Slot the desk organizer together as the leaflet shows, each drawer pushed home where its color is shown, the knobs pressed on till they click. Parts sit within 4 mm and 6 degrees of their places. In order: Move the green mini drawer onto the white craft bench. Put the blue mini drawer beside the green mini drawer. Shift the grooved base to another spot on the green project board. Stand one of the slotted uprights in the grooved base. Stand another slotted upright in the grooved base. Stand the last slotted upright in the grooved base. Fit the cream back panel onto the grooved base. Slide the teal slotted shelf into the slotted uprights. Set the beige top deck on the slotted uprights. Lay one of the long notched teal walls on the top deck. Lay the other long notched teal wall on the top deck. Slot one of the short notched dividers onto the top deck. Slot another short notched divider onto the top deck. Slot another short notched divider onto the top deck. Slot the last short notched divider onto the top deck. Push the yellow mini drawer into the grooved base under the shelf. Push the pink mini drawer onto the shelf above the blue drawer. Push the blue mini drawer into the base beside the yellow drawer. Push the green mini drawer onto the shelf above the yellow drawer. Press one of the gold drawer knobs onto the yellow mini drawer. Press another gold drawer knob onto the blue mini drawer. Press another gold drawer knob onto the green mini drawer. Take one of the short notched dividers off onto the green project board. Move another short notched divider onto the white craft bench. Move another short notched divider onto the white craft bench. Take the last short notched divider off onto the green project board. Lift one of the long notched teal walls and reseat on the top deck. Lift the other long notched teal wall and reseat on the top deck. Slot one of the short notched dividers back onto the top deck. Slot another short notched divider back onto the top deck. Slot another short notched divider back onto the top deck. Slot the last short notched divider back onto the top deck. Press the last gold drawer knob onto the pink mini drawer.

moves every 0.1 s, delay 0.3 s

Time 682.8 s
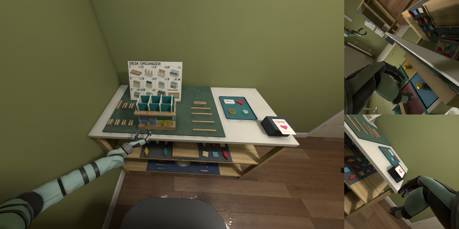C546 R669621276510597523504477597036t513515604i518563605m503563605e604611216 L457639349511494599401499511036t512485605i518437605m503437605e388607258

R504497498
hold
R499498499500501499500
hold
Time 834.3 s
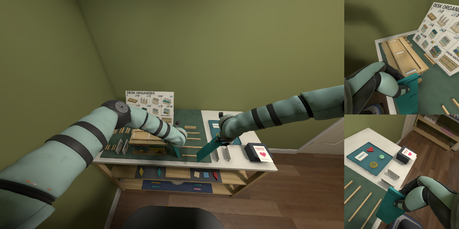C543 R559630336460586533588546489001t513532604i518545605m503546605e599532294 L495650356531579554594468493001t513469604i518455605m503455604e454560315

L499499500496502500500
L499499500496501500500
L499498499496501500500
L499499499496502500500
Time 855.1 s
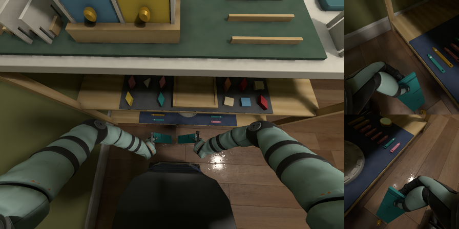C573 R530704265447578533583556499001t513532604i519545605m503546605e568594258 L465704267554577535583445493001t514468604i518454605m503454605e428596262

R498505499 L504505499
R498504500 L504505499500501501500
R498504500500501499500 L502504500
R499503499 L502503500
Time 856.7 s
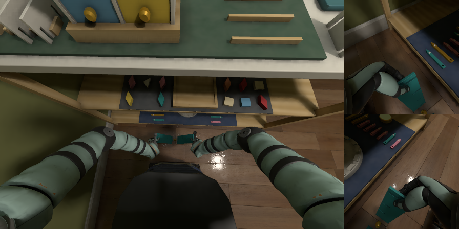C573 R528710265449579533584555499001t513532604i519545605m503546605e563599254 L468710267553577535584447490001t513468604i518454605m503454605e433600257

L500499500
R499499499 L501500500
R499500499 L501500500
R499500500 L500500500
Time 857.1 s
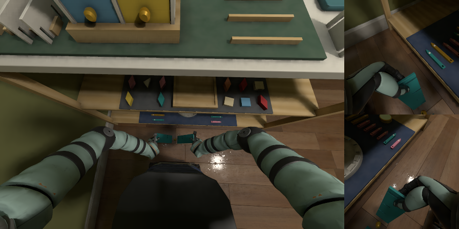C573 R528710266449579533584555499001t513532604i519545605m503546605e563599254 L467710267553577535584447490001t513468604i518455605m504455605e433600257

R499500500 L501500499
R499499500
R500498500 L500498500t501485494i499507497m500505498
L500499500
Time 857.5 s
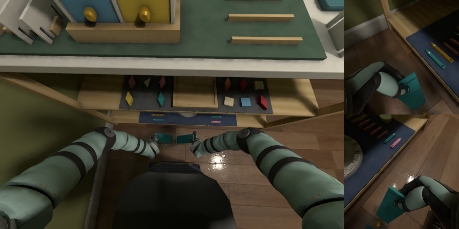C573 R528711266449579533584555498001t513532604i519545605m503546605e562599254 L468711268553577535584447490001t513468604i518455605m504455605e433601257

hold
hold
hold
hold
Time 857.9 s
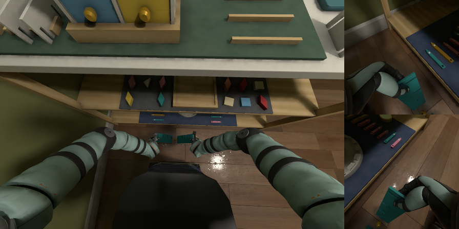C573 R528711266449579533584555498001t513532604i519545605m503546605e562599254 L468711268553577535584447490001t513468604i517455605m504455605e433601256

hold
L500498499
hold
L500498500499499500500
hold
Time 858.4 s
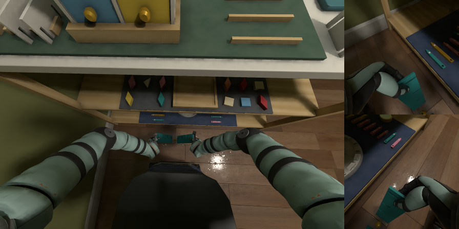C573 R528711266449579533584555498001t513532604i519545605m503546605e562599254 L468711268553577535584447490001t513468604i517455605m504455605e433601257

L500498500499499500500
L501498500498499500500
L501498500498499500500
R499499499 L501498500
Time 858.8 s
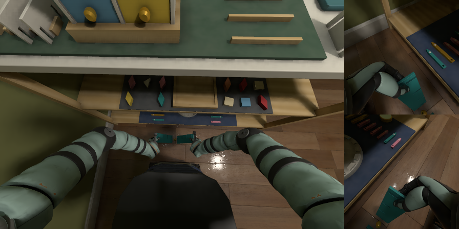C573 R528711266449579533584555498001t513532604i519545605m503546605e562599254 L468711267553578534584447491001t513468604i517455605m504454605e433601257

L502499500
R499498500 L502499500
R498498500 L502498499
R498498500 L502498499
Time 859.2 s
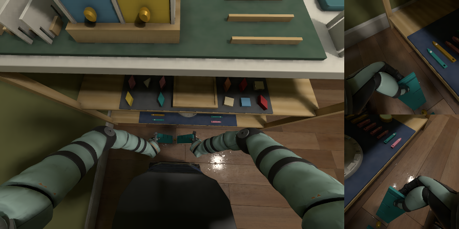C573 R528711266449579533584555498001t513532604i519545605m503546605e562599254 L468711267552579533584447493001t513468604i517455605m504454605e433600257

R499498500 L502498500
R499498500 L502498500
L502498500
R498498500 L502498500
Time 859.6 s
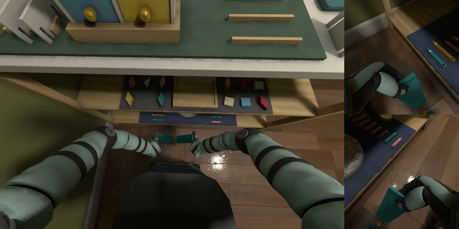C573 R527711266449579533584555499001t513532604i519545605m503546605e561599254 L469711267552579533584447493001t513468604i517455605m504454605e434600257

L502498500
R499498499 L502498500
R499498499
R498499499 L501499499
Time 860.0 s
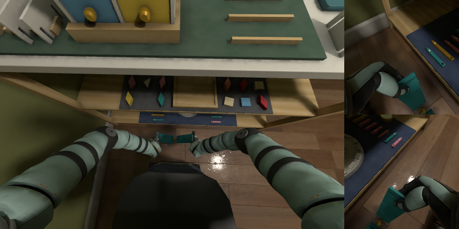C573 R526711266449579533584555498001t513532604i519545605m503546605e561599254 L470711268552579533584447493001t513468604i517455605m504454605e435601257

R498499500 L502499499
R499498500 L502498499
R499498500
L501498500
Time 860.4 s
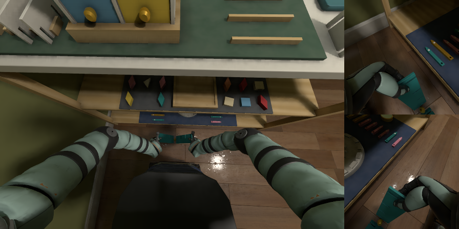C573 R526711266449579533584555498001t513532604i519545605m503546605e560600253 L471711267552579533584447493001t513468604i517455605m504454605e436601257

Lm500506496
hold
hold
hold
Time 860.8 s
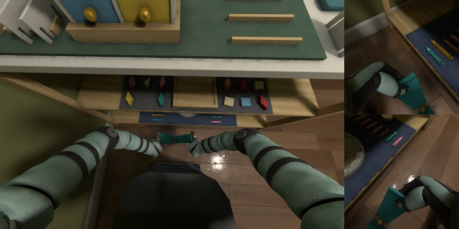C573 R525711266449579533584555498001t513532604i519545605m503546605e560600253 L471711267552579533584447493001t513468604i517455605m504454605e436601257

R500498499500500501500 L499498499500500499500
R500498499500500502500 L499499500500500498500
R501498499501500502500 L500499500500500498500
R501498500501500502500 L500499500500500498500
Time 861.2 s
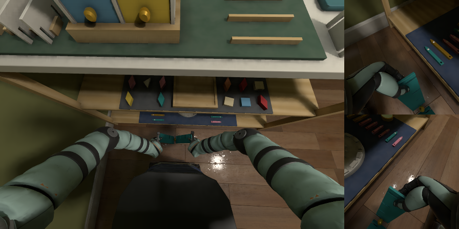C573 R525711266449579533584555498001t513532604i519545605m503546605e560600253 L472711267552579533584447493001t513468604i517455605m504455604e436601257

R500498500500500502500 L499499500500500498500
R500498499500500503500 L499498500500500498500
R500498499500500503500 L500498500500500497500
R500498500500500502500 L501499499500500497500
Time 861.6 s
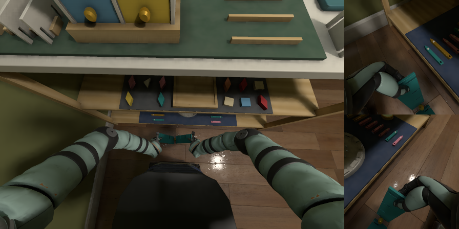C573 R525711266447578534582557499001t513532604i519545605m503546605e561600253 L471711268554577533583445493001t513468604i517455605m504455604e435601257

R500498500500500502500 L500499499500500498500
R501498499500500503500 L500498499500500498500
R501498499500500503500 L500499499500500497500
R500499500500500502500 L500499500500500497500
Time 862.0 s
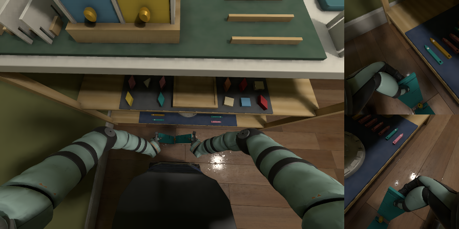C573 R525711266444576534580560499001t513532604i519545605m503546605e562600253 L471711268557575533581442493001t513468604i517455605m504455604e434601257

R500499500500500502500 L500499500500500498500
R500498500500500503500 L500498500500500498500m500505498
R500498499 L499498500
hold
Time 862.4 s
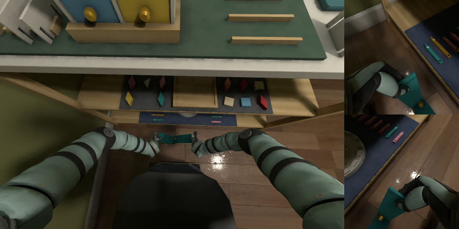C573 R525711266441574534578563499001t513532604i519545605m503546605e563599253 L472711268560573533579439493001t513468604i517455605m504455604e433601257

hold
hold
hold
L500498499
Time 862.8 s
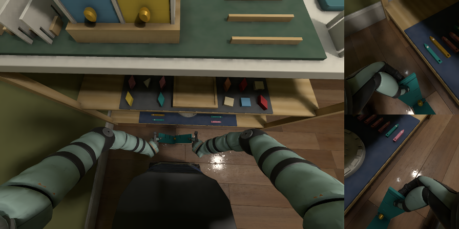C573 R525711266440572534576564499001t513532604i519545605m503546605e564600253 L472711268561572533578437493001t513468604i517455605m504454604e432601257

hold
R500497500 L500497499
R501496500
R501495500 L500496500
R500495500 L500495500
R500495500 L500494500
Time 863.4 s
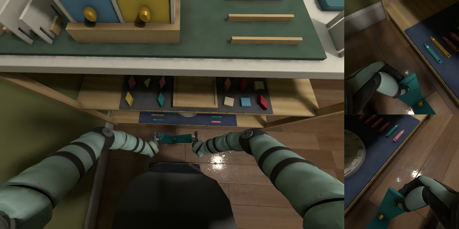C573 R525710266440572533576564499001t513532604i519545605m503546605e565599253 L471711267561572533578437494001t513468604i517455605m503454604e432601257

R500494500 L500494500500500499500
R500492499 L500493500
R499491499 L500492501
R500491500 L500490500
